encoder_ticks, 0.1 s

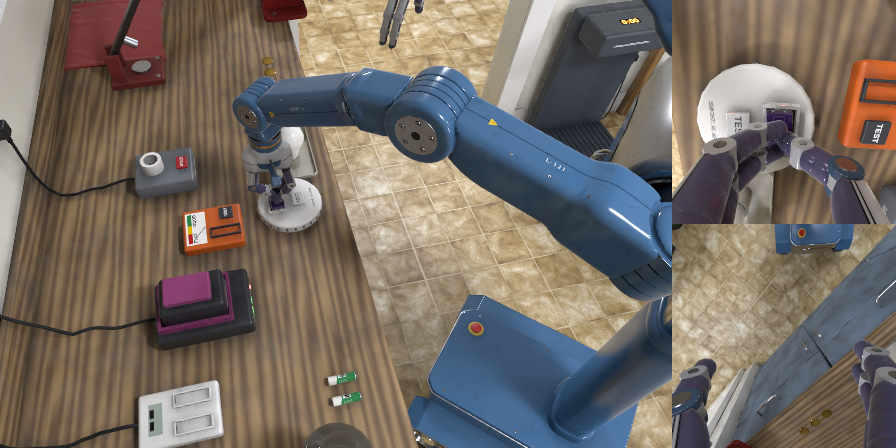R joints 133 0 63 0 -69 -90, 659 -225 1114, 0 0 -100, 0 100 0, 126, tips 0 -75 146, 12 74 147, -12 74 147. L joints 109 0 45 0 -62 -134, 706 225 955, 0 0 -100, 69 72 0, 0, tips 0 3 144, 12 -5 145, -12 -5 145. Torso joints 780. Camera 252 718 1760, 31 -50 -81, -85 -53 1
3565,2048,2769,2048,1263,1024,126,0,-75,146,12,74,147,-12,74,147,3284,2047,2561,2046,1339,526,0,0,3,144,12,-5,145,-12,-5,145,780

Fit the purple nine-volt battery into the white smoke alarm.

3568,2049,2773,2048,1265,1023,126,0,-75,146,12,74,147,-12,74,147,3325,2038,2611,2050,1348,534,0,0,-16,133,12,11,138,-12,10,138,780
